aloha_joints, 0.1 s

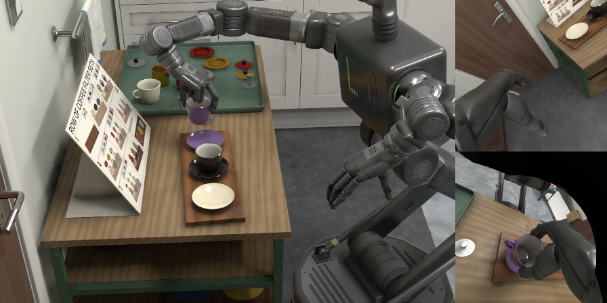R joints 102 43 -86 73 126 -109 -106, 488 -250 137, -1 0 -100, -81 58 0, 64, tips 15 8 124, 24 87 125, 6 87 125, -10 43 56, -22 42 51. L joints 68 112 -37 120 114 -67 -4, 354 419 243, 0 0 -100, -94 34 0, 96, tips 15 12 123, 21 -106 124, 4 -106 125, -13 -107 122, -28 -104 102. Torso joints 178. Base. Camera 980 1368 1099, -28 -78 -56, -94 35 -2
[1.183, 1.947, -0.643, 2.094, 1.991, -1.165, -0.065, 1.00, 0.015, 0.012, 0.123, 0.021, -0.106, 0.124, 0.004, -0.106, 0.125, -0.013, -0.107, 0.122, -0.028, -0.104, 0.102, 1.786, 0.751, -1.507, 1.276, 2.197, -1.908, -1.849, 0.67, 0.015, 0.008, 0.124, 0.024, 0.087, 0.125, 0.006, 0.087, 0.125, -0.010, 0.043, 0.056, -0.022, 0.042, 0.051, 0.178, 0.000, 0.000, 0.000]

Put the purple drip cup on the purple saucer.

[1.183, 1.948, -0.645, 2.095, 1.990, -1.164, -0.066, 1.00, 0.015, 0.012, 0.123, 0.021, -0.106, 0.124, 0.004, -0.106, 0.125, -0.013, -0.107, 0.122, -0.028, -0.104, 0.102, 1.777, 0.690, -1.536, 1.298, 2.177, -1.930, -1.950, 0.52, 0.017, 0.025, 0.123, 0.022, 0.078, 0.125, 0.006, 0.079, 0.124, -0.011, 0.043, 0.056, -0.021, 0.041, 0.051, 0.179, 0.000, 0.000, 0.000]
